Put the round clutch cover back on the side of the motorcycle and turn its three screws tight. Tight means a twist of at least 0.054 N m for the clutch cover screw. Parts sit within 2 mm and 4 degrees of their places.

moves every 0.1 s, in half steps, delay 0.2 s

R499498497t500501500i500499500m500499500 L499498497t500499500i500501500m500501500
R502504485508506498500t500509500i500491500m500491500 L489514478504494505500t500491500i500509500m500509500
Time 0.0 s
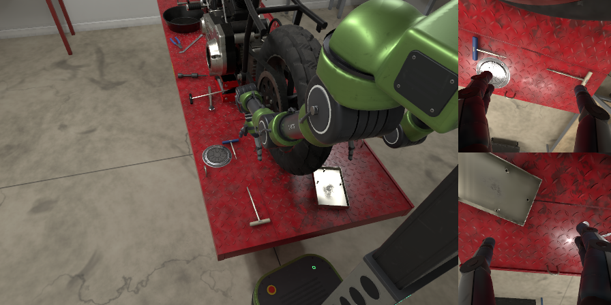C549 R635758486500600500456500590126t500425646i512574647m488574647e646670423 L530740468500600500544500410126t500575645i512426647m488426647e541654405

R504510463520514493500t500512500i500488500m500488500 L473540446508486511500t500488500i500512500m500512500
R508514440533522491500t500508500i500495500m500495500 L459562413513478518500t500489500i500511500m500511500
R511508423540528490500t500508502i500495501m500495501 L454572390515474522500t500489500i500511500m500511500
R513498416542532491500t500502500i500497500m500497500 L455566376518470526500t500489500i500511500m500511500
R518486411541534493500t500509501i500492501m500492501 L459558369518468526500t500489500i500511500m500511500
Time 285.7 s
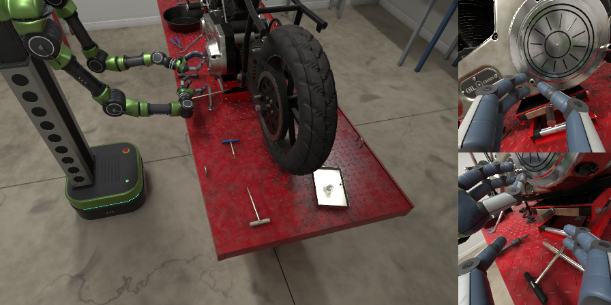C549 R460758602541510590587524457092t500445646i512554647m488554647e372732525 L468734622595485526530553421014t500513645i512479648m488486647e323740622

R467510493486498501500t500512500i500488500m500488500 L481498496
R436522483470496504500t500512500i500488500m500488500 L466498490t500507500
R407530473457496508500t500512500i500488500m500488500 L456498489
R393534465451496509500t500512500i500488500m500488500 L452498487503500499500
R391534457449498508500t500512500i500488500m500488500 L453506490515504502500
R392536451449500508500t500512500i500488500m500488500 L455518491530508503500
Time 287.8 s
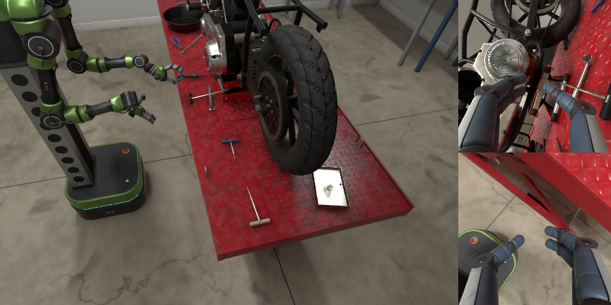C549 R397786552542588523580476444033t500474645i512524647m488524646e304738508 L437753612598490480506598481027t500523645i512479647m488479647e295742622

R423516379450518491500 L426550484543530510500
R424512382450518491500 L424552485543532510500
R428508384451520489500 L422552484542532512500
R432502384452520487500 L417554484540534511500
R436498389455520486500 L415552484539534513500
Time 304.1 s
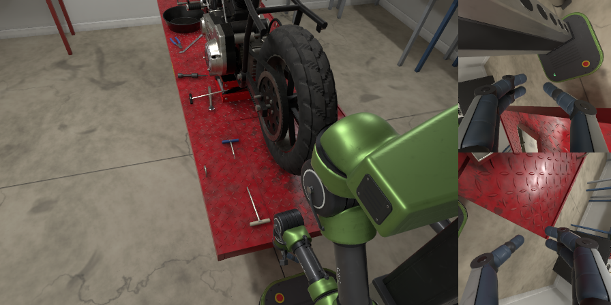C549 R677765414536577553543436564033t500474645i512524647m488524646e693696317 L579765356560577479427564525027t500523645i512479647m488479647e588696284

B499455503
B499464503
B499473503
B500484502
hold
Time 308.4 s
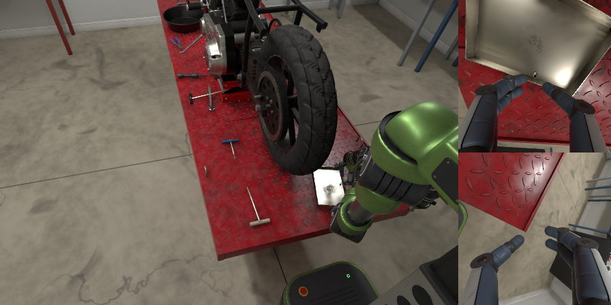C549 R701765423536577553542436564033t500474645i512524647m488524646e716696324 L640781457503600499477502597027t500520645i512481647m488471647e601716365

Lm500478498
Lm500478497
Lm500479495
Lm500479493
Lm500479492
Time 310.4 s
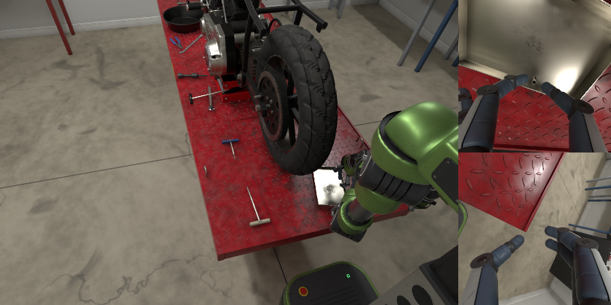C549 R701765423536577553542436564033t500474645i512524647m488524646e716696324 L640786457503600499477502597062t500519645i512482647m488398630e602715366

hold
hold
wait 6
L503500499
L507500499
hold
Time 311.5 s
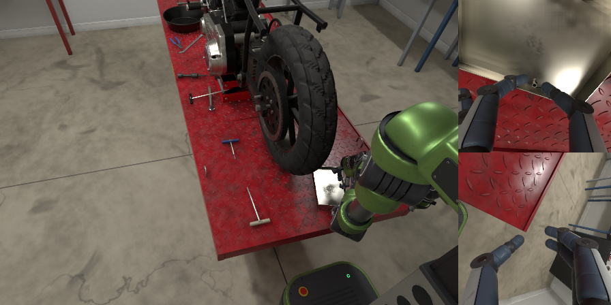C549 R701765423536577553542436564033t500474645i512524647m488524646e716696324 L640788457503600499477502597062t500519645i512482647m488398630e602715366

hold
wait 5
L500500500
L500502500
hold
hold
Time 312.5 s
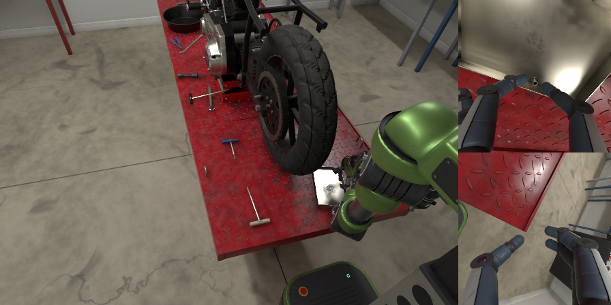C549 R701765423536577553542436564033t500474645i512524647m488524646e716696324 L641789457503600499477502597062t500519645i512482647m488398630e602715367

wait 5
Lt500498501i500502500
hold
Li500502500
Lt500497500i500503500
Lt500496500
Li500503500
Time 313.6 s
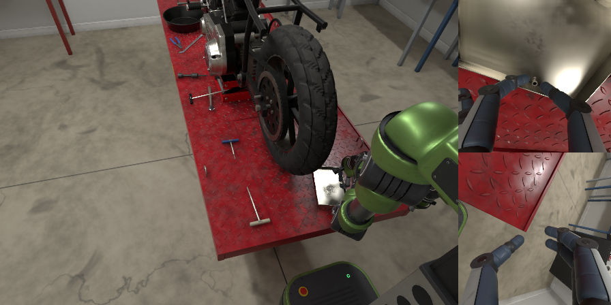C549 R701765423536577553542436564033t500474645i512524647m488524646e716696324 L641789457503600499477502597059t500517646i512484647m488398630e602715367

Lt500496499i500503499
Lt500496499i500503499
Lt500496499i500503499
Lt500496499i500503500
Lt500496499
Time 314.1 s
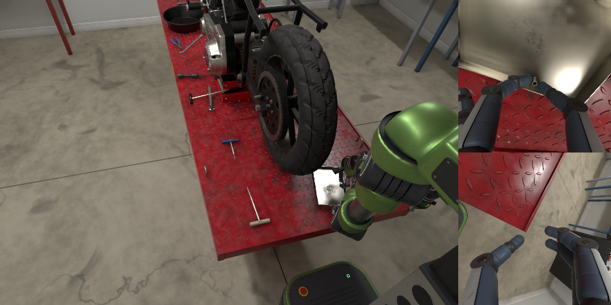C549 R701765423536577553542436564033t500474645i512524647m488524646e716696324 L641789457503600499477502597052t500512646i512488646m488398630e602715367

Lt500496499i500503499
Lt500495498i500504498
Lt500495498
Lt500495498i500504499
L498492499t500495498
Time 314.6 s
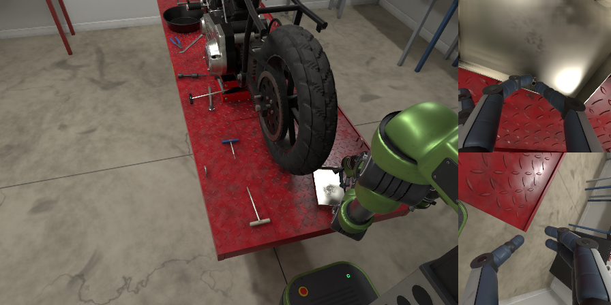C549 R701765423536577553542436564033t500474645i512524647m488524646e716696324 L641789457503600499477502597048t500508645i512488646m488398630e602715367

L499482497
L498464499
L498448499
L497434501
L496432500
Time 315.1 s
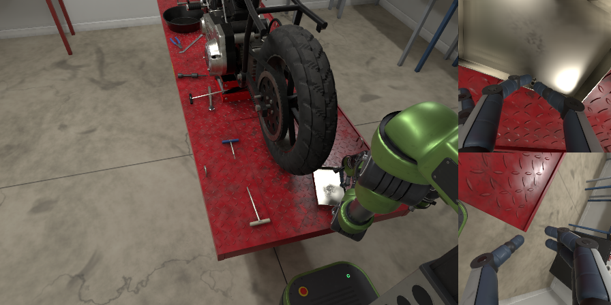C549 R701765423536577553542436564033t500474645i512524647m488524646e716696324 L641787457503600499477502597047t500507644i512487647m488398630e602715366

L497448498
hold
hold
hold
hold
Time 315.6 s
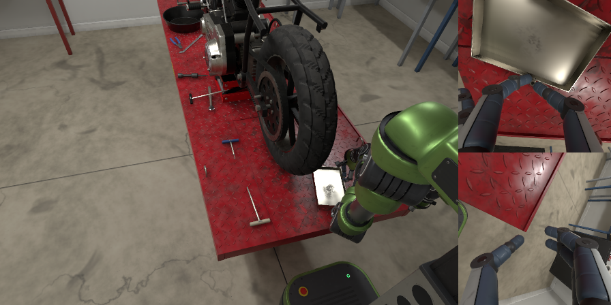C549 R701765423536577553542436564033t500474645i512524647m488524646e716696324 L640776457503600499477501597047t500506644i512487647m488398630e601716365

L488500473497486494500
L477500443492472486500
L463500419488458480500
L454498410488452477500
L451498408488450477500
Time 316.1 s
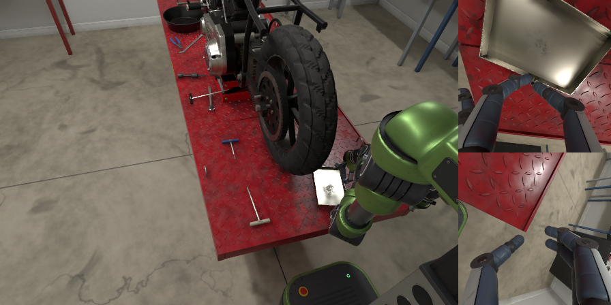C549 R701765423536577553542436564033t500474645i512524647m488524646e716696324 L639776453507600497470505595047t500506644i512487647m488398630e600716363

L451498408489450478500
L453496407489450478500
L456492411488450480500
L458490412488450480500
L458488412488450480500
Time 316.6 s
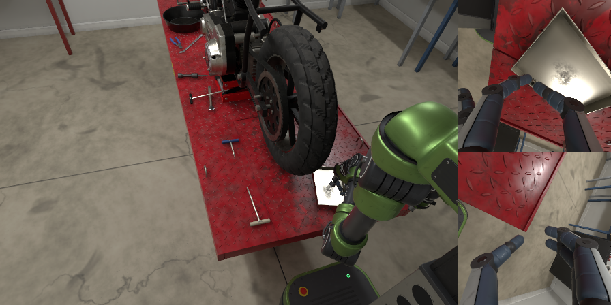C549 R701765422536577553542436564033t500474645i512524647m488524646e716696324 L630776436523597496442517580047t500506644i512487647m488398630e592718348

L459488413488448480500
L461486414488448480500
L463486419490448481500
L463488422490448481500
L462488424490448481500
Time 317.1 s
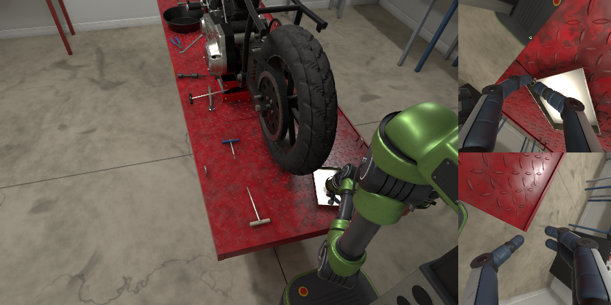C549 R701765422536577553542436564033t500474645i512524647m488524646e716696324 L623773419538593499423532555047t500506644i512487647m488398630e585716332

L462488424490448481500
L463488427492448482500
L466488430492448482500
L466490433492448482500
L468490434492448482500
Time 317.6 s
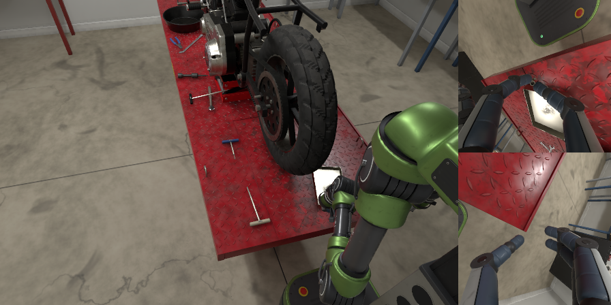C549 R701765422536577553542436564033t500474645i512524647m488524646e716696324 L616771405548587509414544524047t500506644i512487647m488398630e582712315

L469490437492448482500
L469488441491448483500
L467488445491448483500
L468486447491448483500
L467486452491448483500
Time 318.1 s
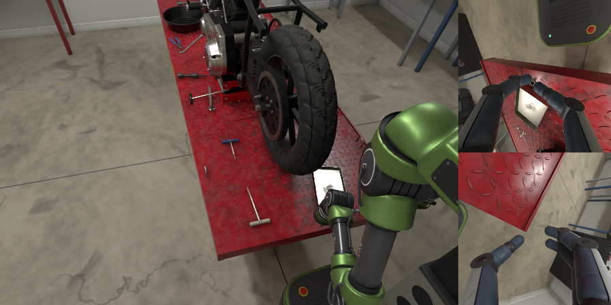C549 R701765422536577553542436564033t500474645i512524647m488524646e716696324 L610768392552582524418556489047t500506644i512487647m488398630e586703296

L468486455491448483500
L465486460491448483500
L464486466491450483500
L473490478493462487500
L484492488
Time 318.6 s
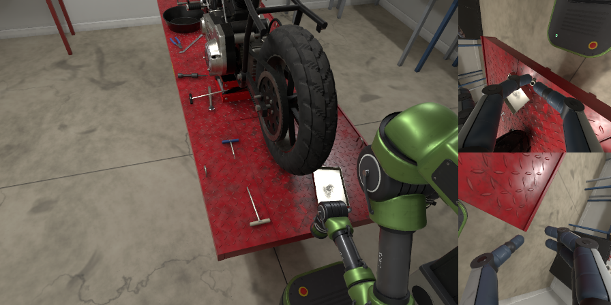C549 R701765422536577553542436564033t500474645i512524647m488524646e716696324 L604766385551578536432562462047t500506644i512487647m488398630e598697288

hold
hold
hold
hold
hold
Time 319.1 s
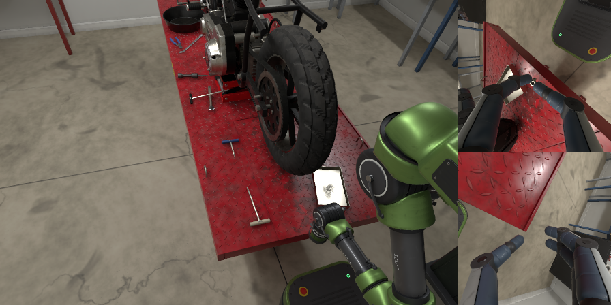C549 R701765422536577553542436564033t500474645i512524647m488524646e716696324 L601765382550577541440564452047t500506644i512487647m488398630e611695288

hold
L499502502
hold
hold
L501500503
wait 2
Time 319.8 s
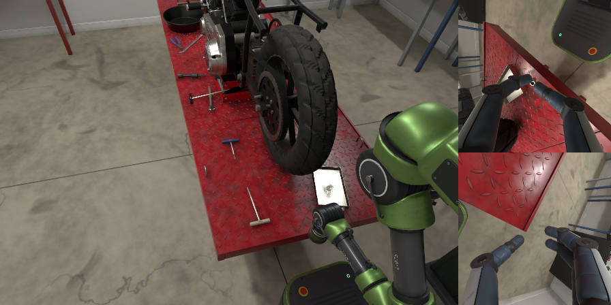C549 R701765422536577553542436564033t500474645i512524647m488524646e716696324 L601765382550577541440564452047t500506644i512487647m488398630e611695289

hold
hold
B500502500
B500509499
B501518499
B502529498
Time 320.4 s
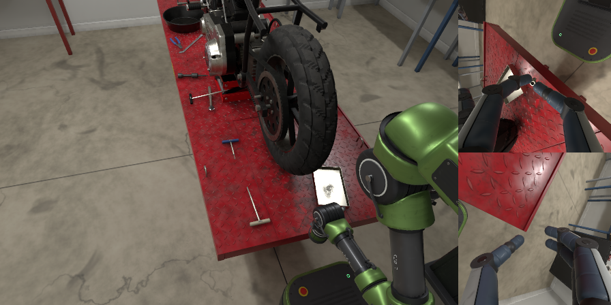C549 R701765422536577553542436564033t500474645i512524647m488524646e715696323 L601765383550577541440564452047t500506644i512487647m488398630e610695288

B502538497
B502547496
B502554496
B503561496
B503565496
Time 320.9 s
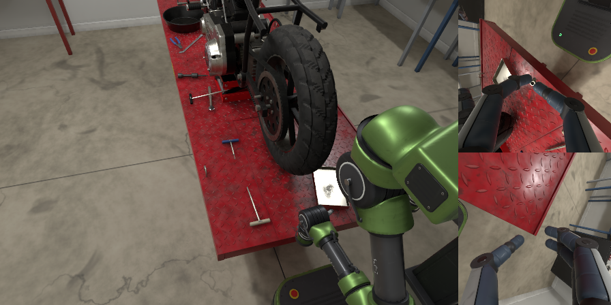C549 R686765418536577553542436564033t500474645i512524647m488524646e701696319 L587765379550577540439564453047t500506644i512487647m488398630e596695285

B503569495
B503571495
B504572495
B504571495
B503568495
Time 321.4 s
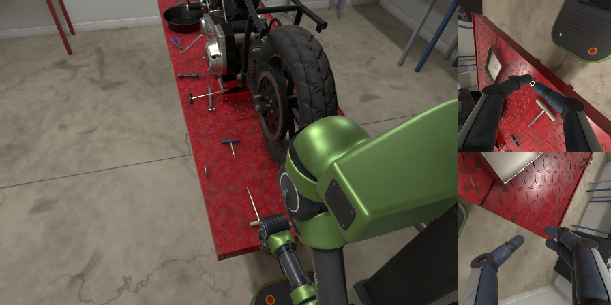C549 R655765408537577553544436563033t500474645i512524647m488524646e668696310 L554765371551577539439564454047t500506644i512487647m488398630e561695277

B503564495
L502500501 B503559496
B503553496
B502545497
B501537498
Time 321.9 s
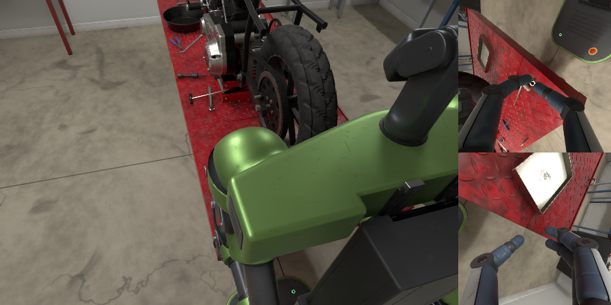C549 R620765399538576552544436562033t500474645i512524647m488524646e629696299 L519765364552577539438564455047t500506644i512487647m488398630e522695269

B501527498
B501517499
B501508499
B500506500
B501510500
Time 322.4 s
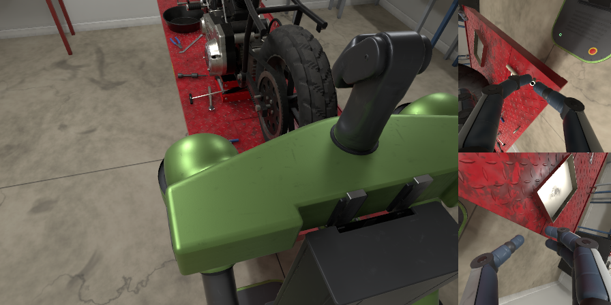C549 R606765395539576552545435562033t500474645i512524647m488524646e617696296 L504765361552576538438564455047t500506644i512487647m488398630e510695266

B503519500
B505529500
B506537501
B507544501
B507551500
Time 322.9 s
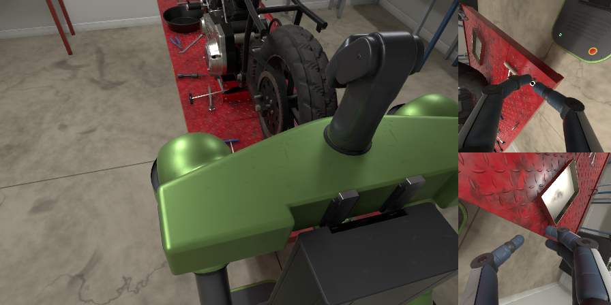C549 R598765394538577552545436562033t500474645i512524647m488524646e606696295 L496765360551577538437564455047t500506644i512487647m488398630e499695265

B508557500
B509561501
B510565501
B511569500
B511572500
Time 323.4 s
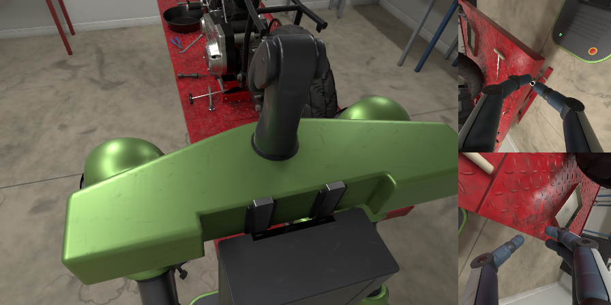C549 R572765391538577552545436562033t500474645i512524647m488524646e583696293 L471765357551577538438564455047t500506644i512487647m488398630e476695262

B511573501
B511573501
B511573501
B511571500
B511568500
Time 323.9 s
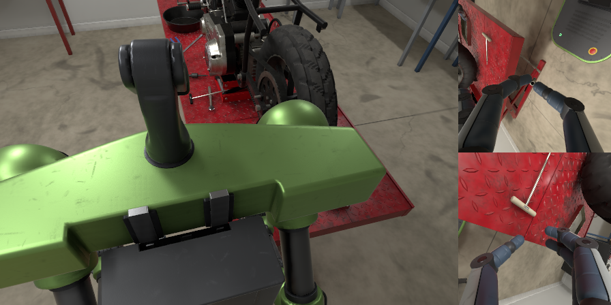C549 R535765388538577552545436562033t500474645i512524647m488524646e546696289 L434765353551577538438564455047t500506644i512487647m488398630e439695258

B510565500
B509561501
B508555501
B507548501
B506541500
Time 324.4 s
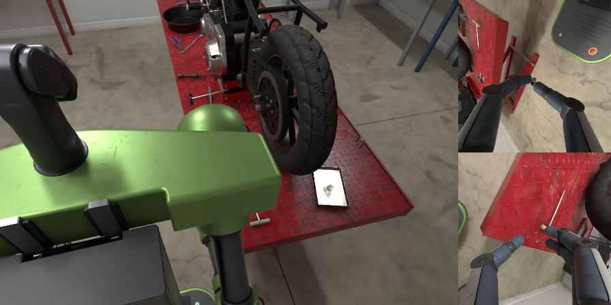C549 R497765383538577552545436562033t500474645i512524647m488524646e506696284 L396765348552577538438564455047t500506644i512487647m488398630e399695253

B505534500
B504526500
B503518500
B502510500
B502505498
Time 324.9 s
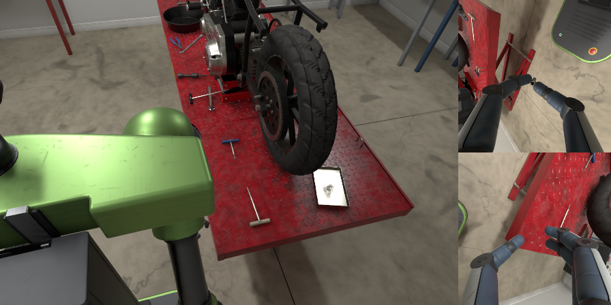C549 R479765381538577552544436562033t500474645i512524647m488524646e491696282 L378765346552577539438564455047t500506644i512487647m488398630e384695251

B506506492
B512513483
B518521474
B524528466
B530534458
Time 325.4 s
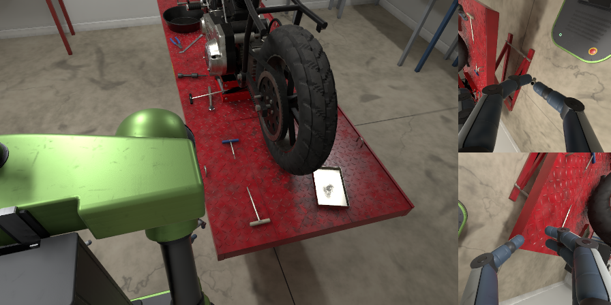C549 R477765381539577551546436561033t500474645i512524647m488524646e485696282 L375765348552577538437564456047t500506644i512487647m488398630e378695254

B535539451
B539543445
B543547440
B546550435
B549552432
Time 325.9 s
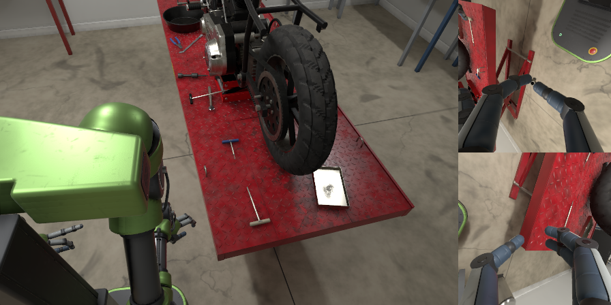C549 R466765383546577544555436553033t500474645i512524647m488524646e460696284 L360765367557577529431564467047t500506644i512487647m488398630e349695273

B551554431
B551555430
B550554430
B549552432
B547550435
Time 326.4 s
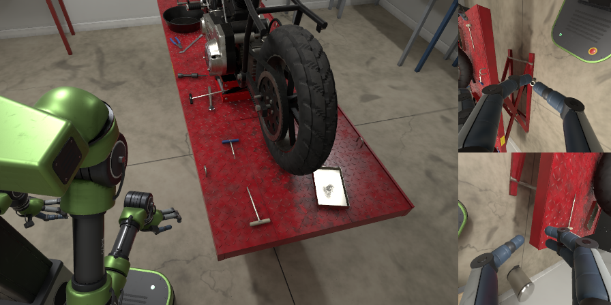C549 R452765390556577532566436539033t500474645i512524647m488524646e422696295 L345765399563577514425564484047t500506644i512487647m488398630e312695310

B544547439
B540544444
B536539450
B530534457
B525528465
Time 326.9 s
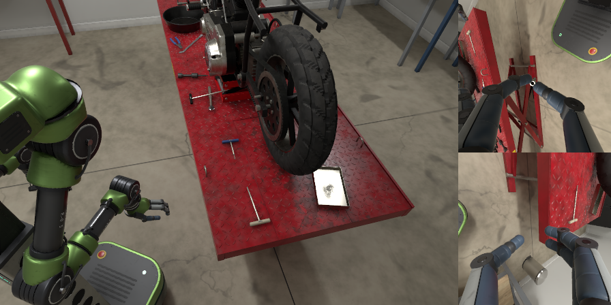C549 R439765400562577517573436522033t500474645i512524647m488524646e385696316 L338765435564577498423564503047t500506644i512487647m488398630e283695360

B519522473
B513515481
B506508490
B502504496
B502506496
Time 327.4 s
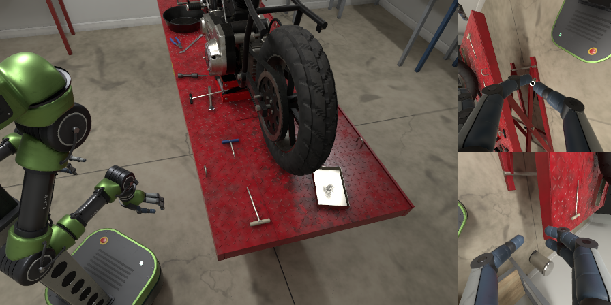C549 R435765405563577511575436514033t500474645i512524647m488524646e374696326 L338765450564577492424564511047t500506644i512487647m488398630e276695378

B504512493
B507518488
B510524484
B513531480
B515537477
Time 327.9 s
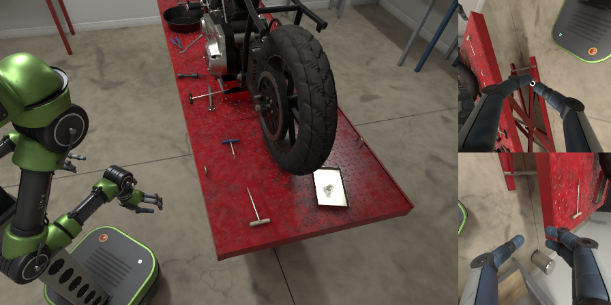C549 R433765405563577510576436512033t500474645i512524647m488524646e370696329 L337765453563577491424564513047t500506644i512487647m488398630e273695383

B517541473
B519545470
B520550466
B522555464
B524559461
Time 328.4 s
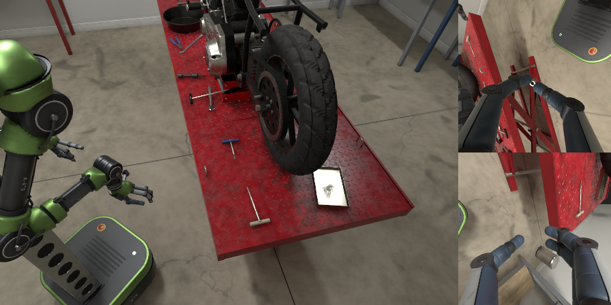C549 R420765416564577503577436504033t500474645i512524647m488524646e347696347 L329765472562577485426564520047t500506644i512487647m488398630e257695412

B527562459
B528565457
B529567455
B529569454
B530570453
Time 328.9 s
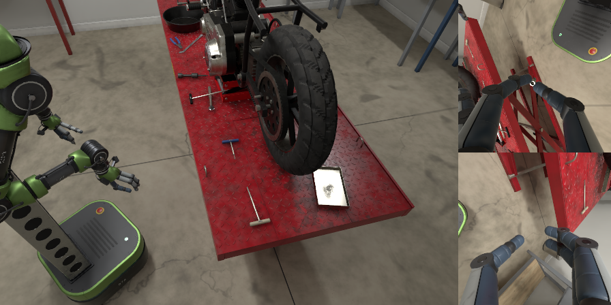C549 R403765432564577494576436493033t500474645i512524647m488524646e321696375 L321765501559577476430564530047t500506644i512487647m488398630e241695453

B530571453
B531571452
B531571453
B530570453
B529569454
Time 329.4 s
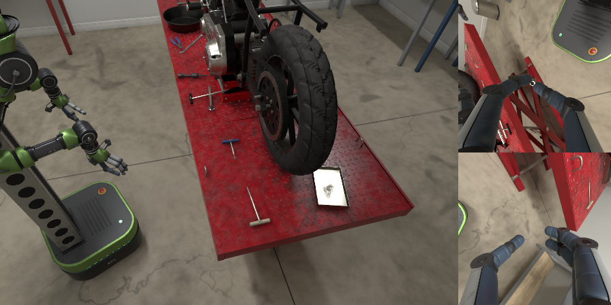C549 R387765451562577484574436482033t500474645i512524647m488524646e300696404 L317765532555577467435564541047t500506644i512487647m488398630e232695491

B528567455
B528565457
B526562459
B525559461
B523555464
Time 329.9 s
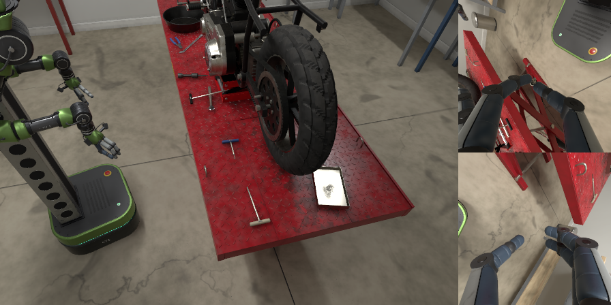C549 R375765474559577474570436470033t500474645i512524647m488524646e281696442 L318765565549577458442564551047t500506644i512487647m488398630e228695539

B521551466
B519546469
B517541473
B514536477
B512530480
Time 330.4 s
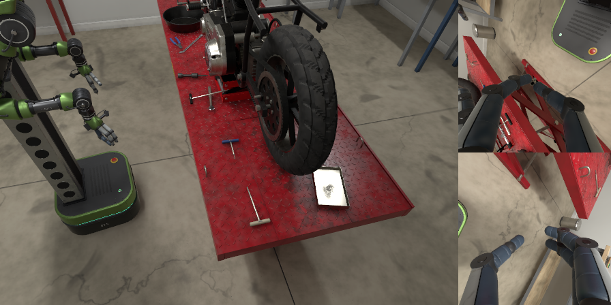C549 R368765494555577467566436461033t500474645i512524647m488524646e270696473 L323765592543577452449564557047t500506644i512487647m488398630e230695577

B510524483
B508518488
B504513492
B502507496
hold
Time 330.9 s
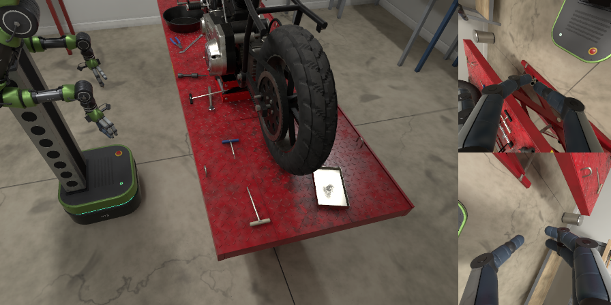C549 R365765505553577463563436457033t500474645i512524647m488524646e266696492 L328765606540577449453564561047t500506644i512487647m488398630e233695598

hold
hold
hold
hold
hold
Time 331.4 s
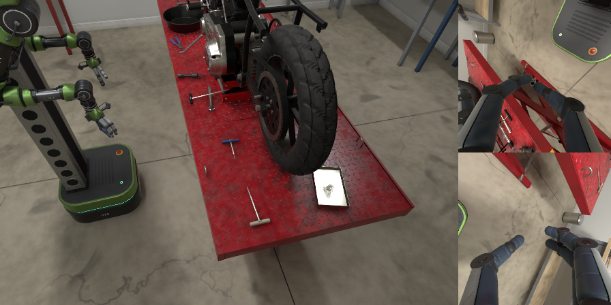C549 R365765505553577463563436456033t500474645i512524647m488524646e266696493 L328765606539577449454564561047t500506644i512487647m488398630e233695599

R500504500 L500504500
R500512500e500512500 L500512500e500512500
R500526500e500526500 L500526500e500526500
R502540501e500544500 L502540501e501544498
R502554501e500554500 L502554501e500554500
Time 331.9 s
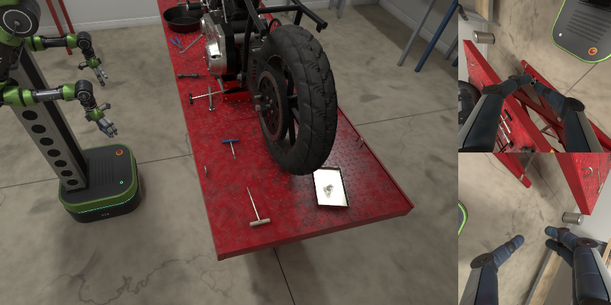C549 R365765505552577463563436456033t500474645i512524647m488524646e266696493 L328765606539577449454564561047t500506644i512487647m488398630e233695599

R502568501e502560501 L502568501e502560501
R502570501e502560501 L502570501e502562501
R500568500e502560501 L500568500e502560501
R500562500e500560500 L500562500e500560500
R500562500e500560500 L500562500e500560500
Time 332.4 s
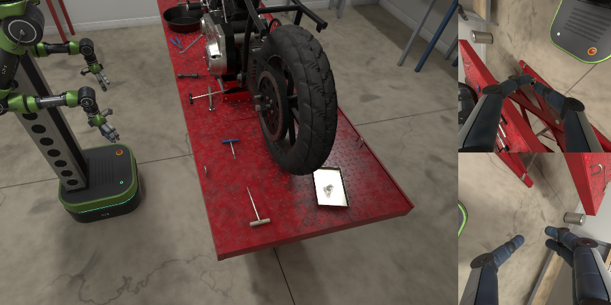C549 R365776506553577463563436456033t500474645i512524647m488524646e266706493 L328776606539577449454564561047t500506644i512487647m488398630e234705599

R500562500e500560500 L500562500e500560500
R500558500e500560500 L500558500e500560500
R500558500e500560500 L502558501e500560500
R500558500e500560500 L502558501e500560500
R500560500e500560500 L502558501e500560500
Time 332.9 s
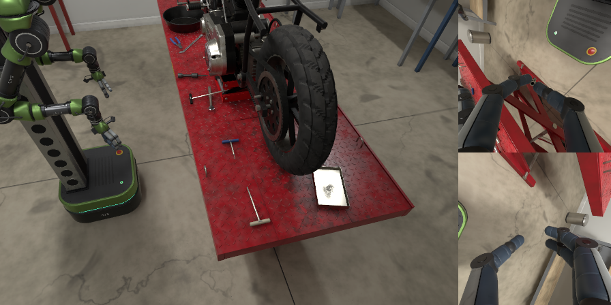C549 R365787505553577463563436456033t500474645i512524647m488524646e266717493 L328788606539577449454564561047t500506644i512487647m488398630e234716599

R502562501e500560500 L500562500e500560500
R502560501e500560500 L500560500e500560500
R502558501e500560500 L500558500e500560500
R500558500e500560500 L500560500e500560500
R500558500e500560500 L500558500e500560500
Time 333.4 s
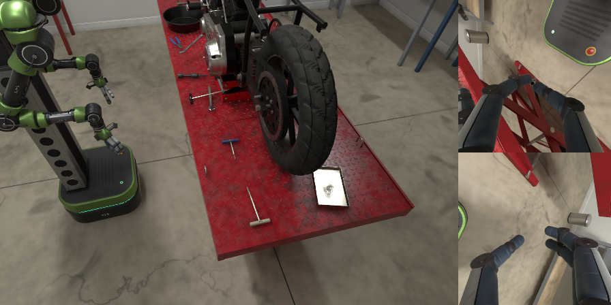C549 R365799505553577463563436456033t500474645i512524647m488524646e266729493 L328799606539577449454564561047t500506644i512487647m488398630e234727599

R500556500e498560499 L500556500e499560502
R500546500e498558499 L500546500e497558501
R500534500e498544499 L502532501e497544501
L502518501
R502508501
